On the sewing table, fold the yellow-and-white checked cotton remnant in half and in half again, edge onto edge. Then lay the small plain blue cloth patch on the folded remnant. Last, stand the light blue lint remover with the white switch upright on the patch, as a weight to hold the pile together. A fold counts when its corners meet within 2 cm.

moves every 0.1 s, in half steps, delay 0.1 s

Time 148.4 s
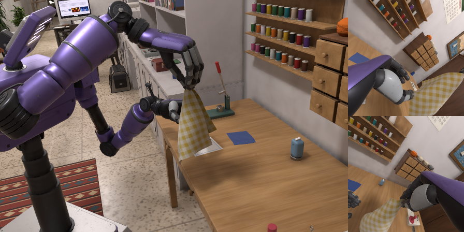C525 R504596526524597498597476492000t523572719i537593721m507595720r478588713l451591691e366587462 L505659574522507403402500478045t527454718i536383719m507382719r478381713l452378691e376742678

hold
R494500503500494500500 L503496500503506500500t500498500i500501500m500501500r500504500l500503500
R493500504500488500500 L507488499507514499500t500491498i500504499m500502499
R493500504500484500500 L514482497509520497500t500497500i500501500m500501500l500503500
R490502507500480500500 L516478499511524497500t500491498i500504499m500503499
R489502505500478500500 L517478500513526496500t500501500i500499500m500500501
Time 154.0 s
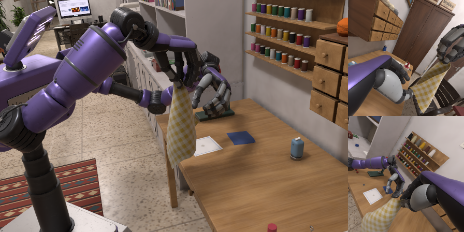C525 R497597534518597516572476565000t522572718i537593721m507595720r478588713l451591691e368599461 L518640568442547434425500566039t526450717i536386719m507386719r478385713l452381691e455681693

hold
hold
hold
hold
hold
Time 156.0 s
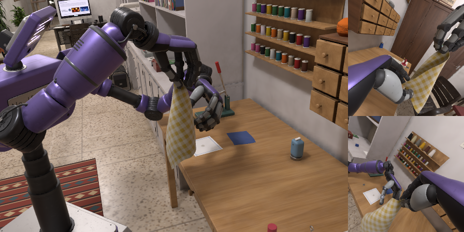C525 R497597534518597516572476565000t522572718i537593721m507595720r478588713l451591691e368599461 L507649555442547434425500566039t526450717i536386719m507386719r478385713l452381691e450690690

L497500500
hold
hold
hold
hold
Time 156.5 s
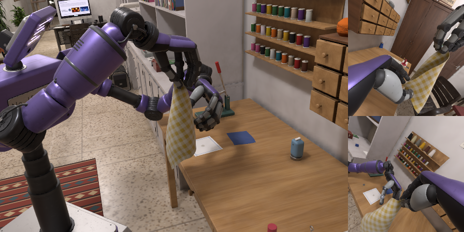C525 R497597534518597516572476565000t522572718i537593721m507595720r478588713l451591691e368599461 L507649555442547434425500566039t526450717i536386719m507386719r478385713l452381691e450690690

hold
hold
hold
hold
hold
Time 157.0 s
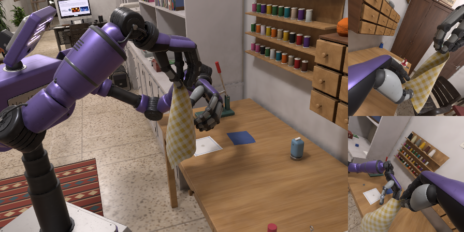C525 R497597534518597516572476565000t522572718i537593721m507595720r478588713l451591691e368599461 L507649555442547434425500566039t526450717i536386719m507386719r478385713l452381691e450690690

Lt500497500i500502500m500503500r500504500l500504500
Lt500496500i500504500m500505500r500506500l500505500
Lt500496500l500505500
Lt500496500i500504500m500505500r500506500l500505500
Lt500497500i500504500m500505500r500506500l500505500
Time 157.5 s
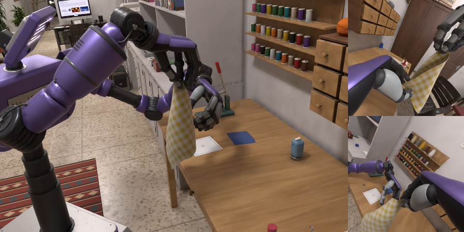C525 R497597534518597516572476565000t522572718i537593721m507595720r478588713l451591691e368599461 L507649555442547434425500566030t526446717i536389719m507391719r478391713l452387691e450690690

Lt500496500i500504500m500505500r500506500l500505500
Lt500496500i500504500m500505500r500506500l500506500
Lt500496500i500504500m500505500r500506500l500506500
Lt500496500i500504500m500505500r500506500l500506500
Lt500496500i500504500m500505500r500506500l500506500
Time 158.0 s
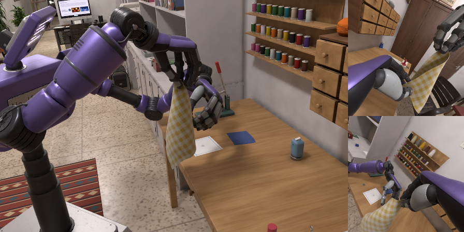C525 R497597534518597516572476565000t522572718i537593721m507595720r478588713l451591691e368599461 L507649555442547434425500566017t526440717i536396719m507399719r478401713l452396691e450690690

Lt500496500i500504500m500505500r500506500l500506500
Lt500496500i500505500m500505500r500506500l500506500
Lt500496500i500505500m500505500r500506500l500506500
Lt500496500i500505500m500505500l500506500
Lt500496500i500505500m500505500
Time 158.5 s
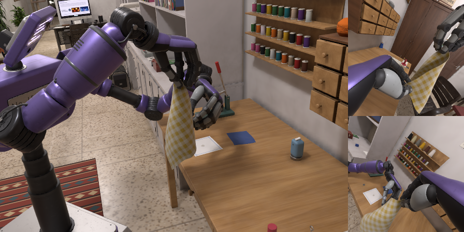C525 R497597534518597516572476565000t522572718i537593721m507595720r478588713l451591691e368599461 L507649555442547434425500566003t527434717i536403719m507407719r478410713l452406691e450690690

Lt500496500i500505500m500505500
Lt500496500i500505500
Lt500495500i500506500
Lt500494499i500506499
Lt500493498m500503499
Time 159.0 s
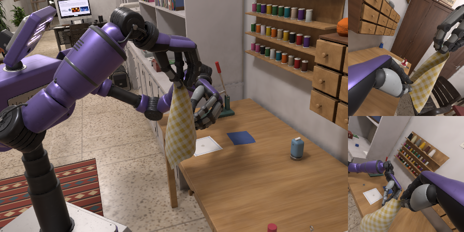C525 R497597534518597516572476565000t522572718i537593721m507595720r478588713l451591691e368599461 L507649555442547434425500566000t526432719i537408721m507411720r478411713l452409691e450690690

Lt501482494i499511496m500505497
Lt502473490i499516494m501508496
Lt503470489i498518493m501508496
Li498517493
hold
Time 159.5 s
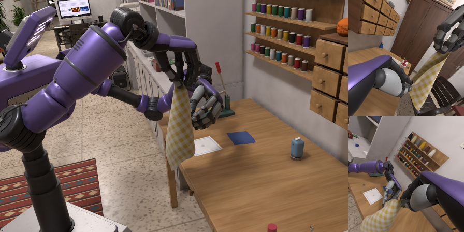C525 R497597534518597516572476565000t522572718i537593721m507595721r478588713l451591691e368599461 L507649555442547434425500566000t526429718i537409720m507412720r478411713l452409691e450690690

hold
hold
hold
hold
hold
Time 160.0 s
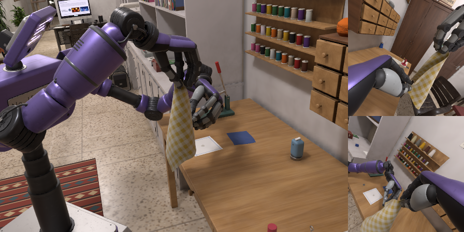C525 R497597534518597516572476565000t522572718i537593721m507595721r478588713l451591691e368599461 L507649555442547434425500566000t526428717i537408720m507412720r478411713l452409691e450690690

hold
hold
hold
hold
hold
hold
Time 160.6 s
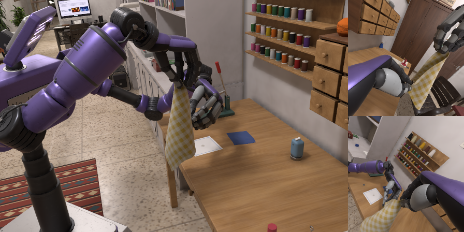C525 R497597534518597516572476565000t522572718i537593721m507595721r478588713l451591691e368599461 L507649555442547434425500566000t526428717i537408720m507412720r478411713l452409691e450690690

hold
hold
hold
hold
hold
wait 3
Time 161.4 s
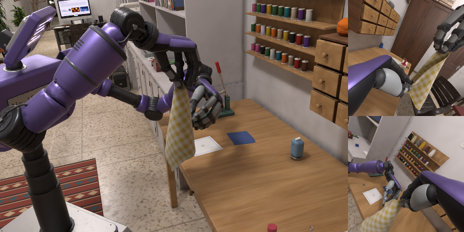C525 R497597534518597516572476565000t522572718i537593721m507595721r478588713l451591691e368599461 L507649555442547434425500566000t526428717i537408720m507412720r478411713l452409691e450690690

hold
hold
hold
hold
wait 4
R496504499500508500500 L504494501501502496500
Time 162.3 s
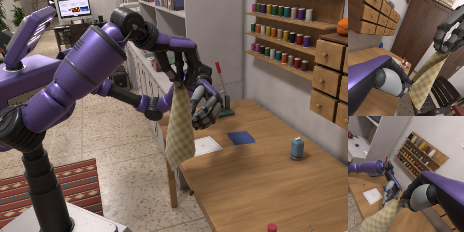C525 R497597534518597516572476565000t522572718i537593721m507595721r478588713l451591691e368599461 L507649555442547434425500566000t526428717i537408720m507412720r478411713l452409691e450690690

R494508494500518500500 L514488503504504493500
R494514491500526500500 L525480503509506489500
R495516489500532500500 L530480505510506487500
R493518490500534500500e493502484 L532476505510504485500
R493518490499534501500 L531478506510502485500
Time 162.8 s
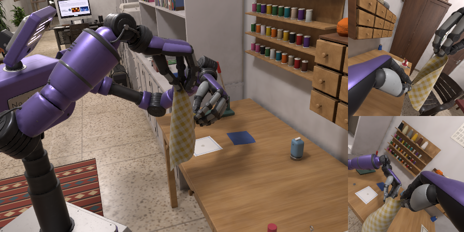C525 R497601532521597512585476547000t522572718i537593721m507595721r478588713l451591691e366600455 L513646556442555440429502570000t526428717i537408720m507412720r478411713l452409691e455682687

R493516490499532501500 L530478505510502485500
R495516489500532503500 L530478505510504482500
R495520489499532504500 L531480503510504482500
R497522489497534503500 L531478500509504483500
R497520491497534503500 L531480498510504482500
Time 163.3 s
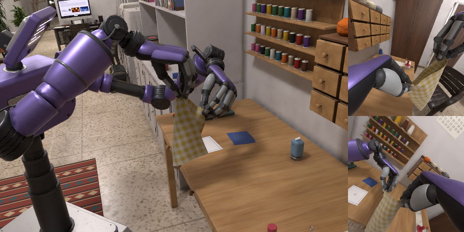C525 R496606528522597505596477517000t523572718i537593721m507595721r478588713l451591691e363599451 L523641557447568449434504575000t526428717i537408720m507412720r478411713l452409691e463668682

R497522489496534504500 L531480492510506479500
R497522489497532506500e515484530 L533482485509508478500
R500526489497532506500 L533484479509508478500
R502528484499534504500 L536486476509508475500
R502528484497534503500 L534486472507510473500
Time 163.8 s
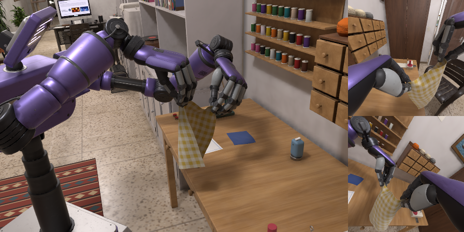C525 R497612524521598499597479484000t523572718i537593721m507595721r478588713l451591691e364595454 L533637555455580461442508581000t526427717i537408720m507412720r478411713l452409691e468653674

R502528484497534503500 L534484469507510473500
R503528486497534506500 L533486468509510472500
R503530486497534506500 L533488468508510470500
R502530487496534504500e527498554 L533490465506508472500
R502530484496536504500e522484554 L530492462505508470500
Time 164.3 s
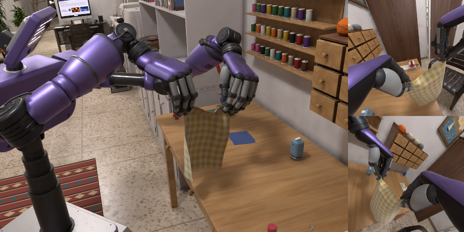C525 R498619519517598493587482454000t523572718i537593721m507595721r478588713l451592691e368594462 L544635548470591472457513589000t526427717i537408720m507412720r478411713l452409691e471636661

R503528486496536504500e518468558 L527488459502510470500
R503530483494534503500e520466564 L523496458502508470500
R504528485494534503500e520476567 L523498455499508470500
R503528483494534503500e524478577 L523498452498510472500
R502524484493534501500e524482582 L519496451495510472500
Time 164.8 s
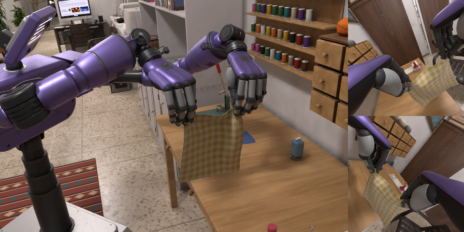C525 R500628514511598487567483428000t523572718i537593721m507595721r478588713l451591691e371585474 L554633537489597477470519594000t526427717i537408720m507411720r478411713l452409691e470626650

R500522486493530501500e524500577 L515502455495508474500
R502518487494524500500 L512502461496506479500
R500516492496518501500 L509502472496504484500
R497514494496514501500 L502500479496502487500
R496508499 L499502490
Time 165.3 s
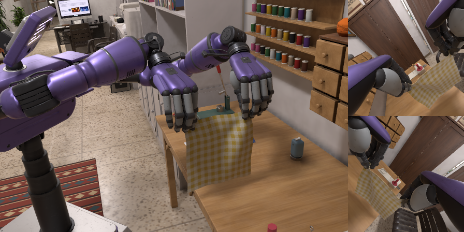C525 R501633510506598481548481414000t523572718i537593721m507595721r478588713l451591691e375582488 L560633527504597476482525595000t526427717i537408720m507411720r478411713l452409691e469622643

hold
hold
L496498499499500499500
R496500501500500500500
hold
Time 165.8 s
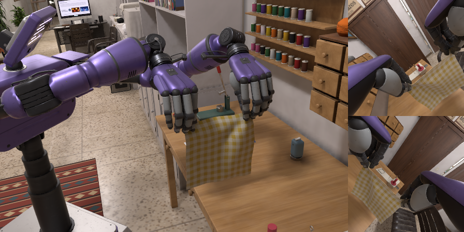C525 R501633510506598480546479414000t523572718i537593721m507595721r478588713l451591691e376583490 L560633526506597475482526595000t526427717i537408720m507411720r478411713l452409691e469624643

hold
hold
hold
hold
hold
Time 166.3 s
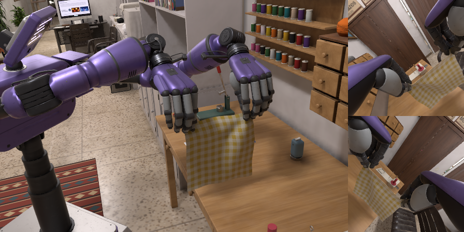C525 R501633510505598480546479414000t523572718i537593721m507595721r478588713l451591691e376583491 L560633526506597475482526595000t526427717i537408720m507411720r478411713l452409691e469624643

hold
hold
hold
hold
hold
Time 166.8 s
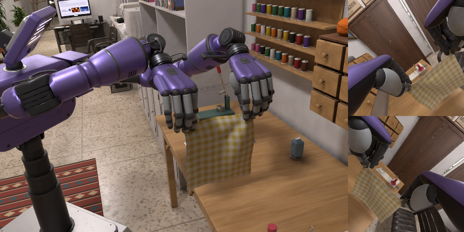C525 R501633510505598480546479414000t523572718i537593721m507595721r478588713l451591691e376583491 L560633526506597475482526595000t526427717i537408720m507411720r478411713l452409691e469624643

hold
hold
hold
hold
hold
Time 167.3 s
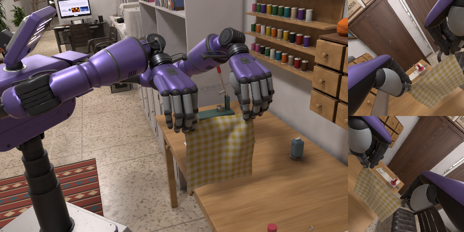C525 R501633510505598480546479414000t523572718i537593721m507595721r478588713l451591691e376583491 L560633526506597475482526595000t526427717i537408720m507411720r478411713l452409691e469624643

hold
hold
hold
hold
hold
hold
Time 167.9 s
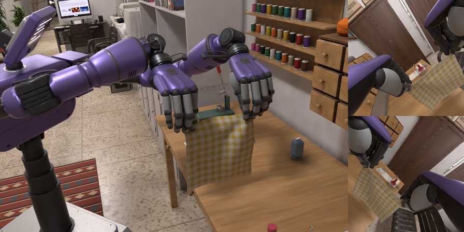C525 R501633510505598480546479414000t523572718i537593721m507595721r478588713l451591691e376583491 L560633526506597475482526595000t526427717i537408720m507411720r478411713l452409691e469624643

R500512503 L499512504
R503526506 L501528507
R504540513 L505544514
R503544517 L505550520
R497544525 L498548527
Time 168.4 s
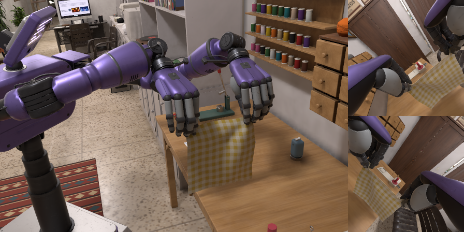C525 R502639511505598480546480414000t523572718i537593721m507595721r478588713l451591691e377586492 L562640527507597475482526595000t526427717i537408720m507411720r478411713l452409691e469628645

R492542532 L494542531
R488540537e515532530 L490540535
R487540538e512528530 L490540538
R485540539e511528528 L490540538503502503500
R485540539 L488542539
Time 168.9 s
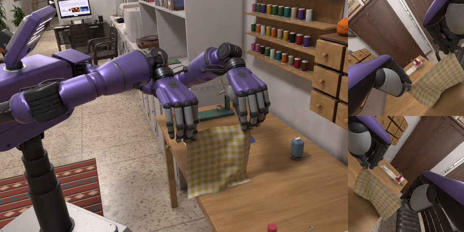C525 R501650520506598479546479414000t523572718i537593721m507595721r478588713l451591691e379591495 L560651536508596474482527595000t526427717i537408720m507411720r478411713l452409691e469642655

R487536538 L490536538
R485540539 L489538541e500512511
R485540539 L488540539
R485540537501500501500 L490540538503500503500
R487538538503500503500 L490538538504502504500
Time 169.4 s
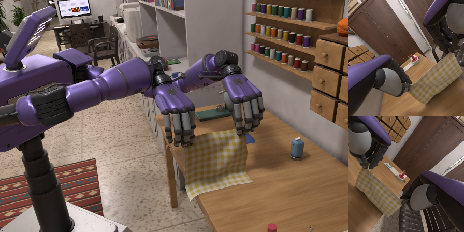C525 R498661531506598479546479414000t523572718i537593721m507595721r478588713l451591691e381597499 L557662547508597475482526595000t526427717i537408720m507411720r478411713l452409691e468652667

R485540539503500503500 L488536539504502504500
R485540539 L490538538506502503500
R487540538503500500500e507532527 L490542538507500504500
R487540538e505526528 L488538537
R485538534503500500500e507528527 L490536538506502503500
